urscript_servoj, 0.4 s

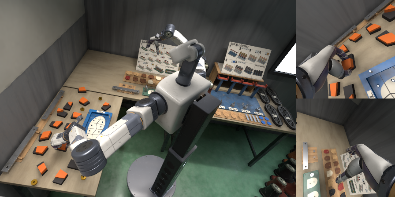R joints 72 62 -42 112 -112 95 -141, 538 -317 377, 0 0 -100, 100 0 0, 96, tips 15 -12 123, 21 106 124, 4 106 125, -13 107 122, -28 104 102. L joints 62 102 -98 119 30 -46 90, 366 545 84, 0 0 -100, -77 -64 0, 32, tips 15 -20 124, 24 -65 125, 7 -69 125, -10 -41 57, -22 -41 51. Torso joints 756. Camera -276 712 1066, 43 -59 -68, -70 -70 16
servoj([1.2632, 1.0804, -0.7416, 1.9548, -1.9596, 1.6598, -2.4627]) # right
rq_move(0) # right
set_thumb([0.015, -0.012, 0.123]) # right
set_index([0.021, 0.106, 0.124]) # right
set_middle([0.004, 0.106, 0.125]) # right
set_ring([-0.013, 0.107, 0.122]) # right
set_little([-0.028, 0.104, 0.102]) # right
servoj([1.0786, 1.7870, -1.7081, 2.0746, 0.5281, -0.8010, 1.5695]) # left
rq_move(170) # left
set_thumb([0.015, -0.020, 0.124]) # left
set_index([0.024, -0.065, 0.125]) # left
set_middle([0.007, -0.069, 0.125]) # left
set_ring([-0.010, -0.041, 0.057]) # left
set_little([-0.022, -0.041, 0.051]) # left
set_torso([0.756])

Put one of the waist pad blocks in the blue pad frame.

servoj([1.2579, 1.0834, -0.7423, 1.9574, -1.9612, 1.6548, -2.4618]) # right
servoj([1.0803, 1.8541, -1.6999, 2.0983, 0.6102, -0.5943, 1.2390]) # left
rq_move(209) # left
set_thumb([0.016, -0.038, 0.120]) # left
set_index([0.023, -0.057, 0.123]) # left
set_middle([0.006, -0.061, 0.122]) # left
set_ring([-0.011, -0.042, 0.056]) # left
set_little([-0.022, -0.042, 0.051]) # left
set_torso([0.758])
